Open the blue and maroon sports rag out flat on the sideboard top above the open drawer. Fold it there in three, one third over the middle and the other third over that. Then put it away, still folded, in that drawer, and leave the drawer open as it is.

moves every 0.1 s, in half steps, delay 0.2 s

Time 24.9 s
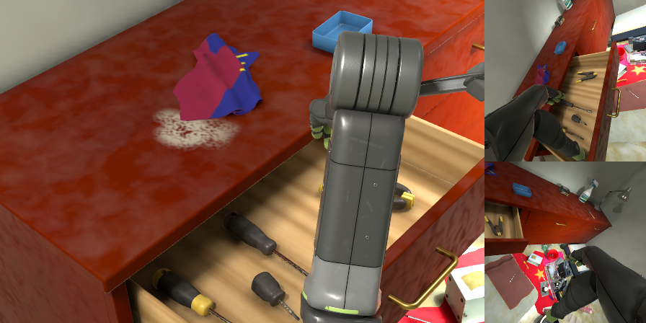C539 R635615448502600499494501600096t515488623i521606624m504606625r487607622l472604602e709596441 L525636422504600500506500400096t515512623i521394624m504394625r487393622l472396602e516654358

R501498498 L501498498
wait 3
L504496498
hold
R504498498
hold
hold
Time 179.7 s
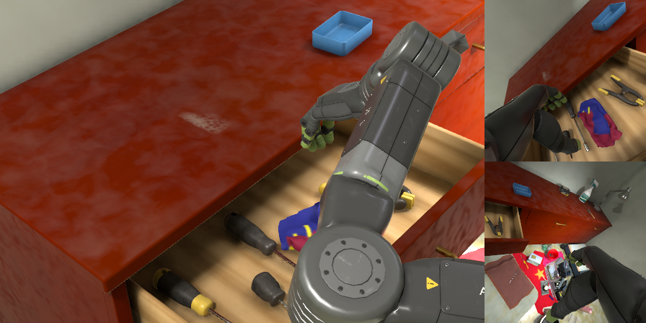C539 R635615448502600499494501600096t515488623i521606624m504606625r487607622l472604602e709596441 L525659465503600504569501428076t515498625i521408625m504408625r487408621l473408608e516634373

L485418451
L492448468
L497478488
L501496498
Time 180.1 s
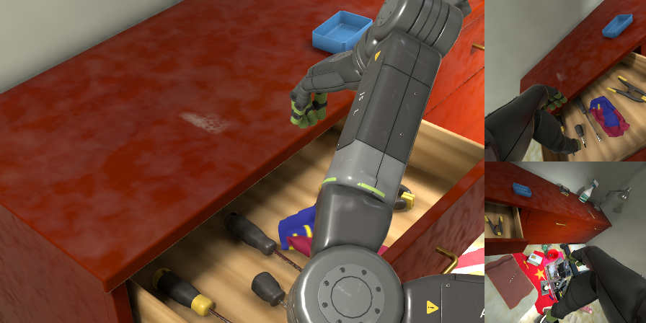C539 R635615448502600499494501600096t515488623i521606624m504606625r487607622l472604602e709596441 L522644456503600504569501428076t515498625i521408625m504408625r487408621l473408608e516634371

hold
hold
hold
hold
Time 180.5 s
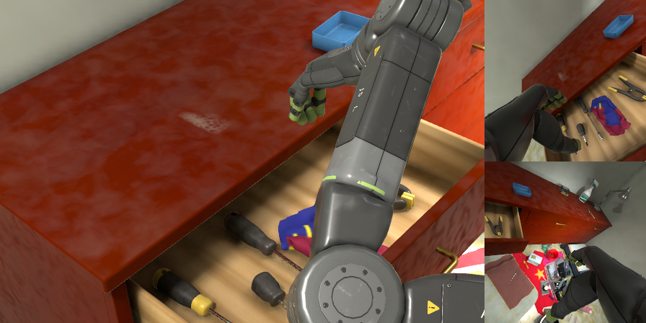C539 R635615448502600499494501600096t515488623i521606624m504606625r487607622l472604602e709596441 L522644456503600503569501428076t515498625i521408625m504408625r487408621l473408608e516634371

hold
hold
hold
hold
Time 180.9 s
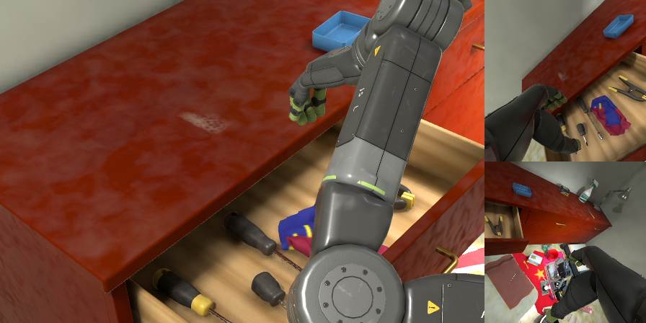C539 R635615448502600499494501600096t515488623i521606624m504606625r487607622l472604602e709596441 L522644456503600503569501428076t515498625i521408625m504408625r487408621l473408608e516634371

hold
hold
hold
hold
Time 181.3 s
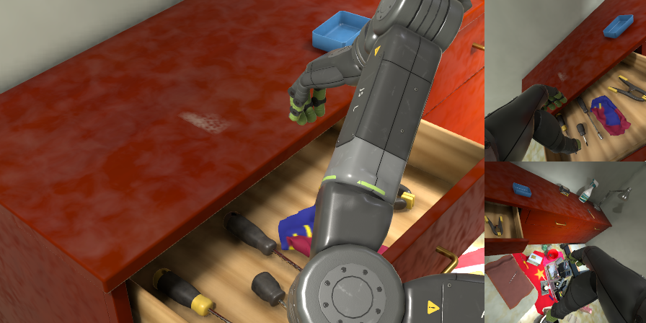C539 R635615448502600499494501600096t515488623i521606624m504606625r487607622l472604602e709596441 L522644456503600503569501428076t515498625i521408625m504408625r487408621l473408608e516634371

done
